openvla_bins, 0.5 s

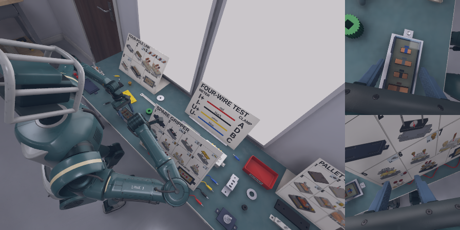R -105 109 852, 19 38 90, 57 71 -42, 50. L -302 -6 1097, 27 79 56, -67 57 -47, 74. Base. Camera 953, 9 -58 -81

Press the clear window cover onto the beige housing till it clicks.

128 128 128 128 128 128 115 141 102 102 128 128 128 171 128 128 128
